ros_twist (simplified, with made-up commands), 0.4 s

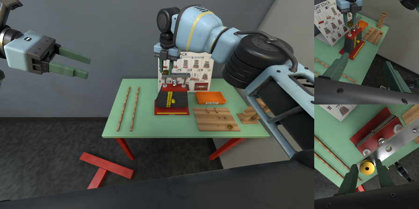R 652 -113 295, 0 0 -100, -54 -84 0, 37. L 482 166 432, 17 -83 -54, -98 -20 -1, 74. Base. Head -7 49. Camera 173 -9 588, 65 -8 -75, -12 -99 0

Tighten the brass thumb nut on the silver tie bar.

right_twist: {linear: {x: 0.000, y: 0.000, z: 0.000}, angular: {x: 0.00, y: -0.01, z: 1.81}}
right_gripper: {position: 0.037}
left_twist: {linear: {x: 0.000, y: 0.000, z: 0.000}, angular: {x: 0.00, y: 0.00, z: 0.00}}
left_gripper: {position: 0.074}
cmd_vel: {linear: {x: 0.000, y: 0.000}, angular: {z: 0.000}}
head: {pan: 0.00, tilt: 0.00}
